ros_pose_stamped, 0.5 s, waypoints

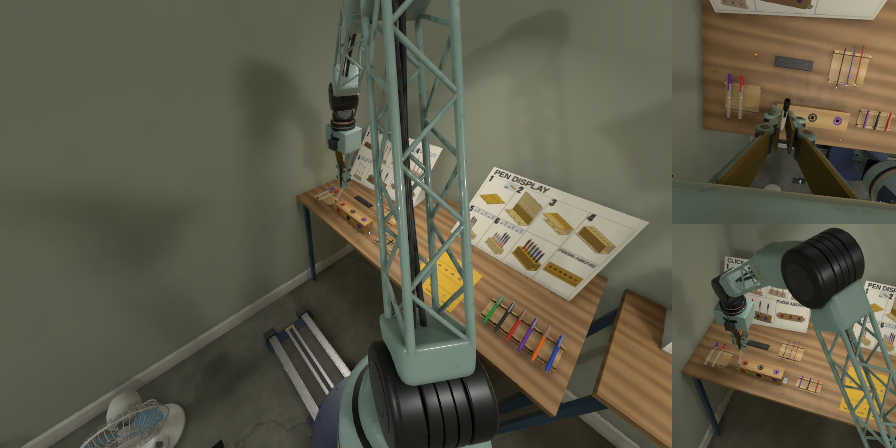R 684 -406 163, 1 -5 -100, -100 0 -1, 8. Camera 45 157 684, 58 -47 -67, -63 -78 0
pose: {position: {x: 0.6837, y: -0.4060, z: 0.1626}, orientation: {x: 0.706, y: -0.707, z: 0.022, w: 0.015}}
gripper: {position: 0.0080}

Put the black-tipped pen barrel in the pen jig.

pose: {position: {x: 0.6205, y: -0.3809, z: 0.1826}, orientation: {x: 0.676, y: -0.674, z: 0.210, w: 0.211}}
gripper: {position: 0.0000}
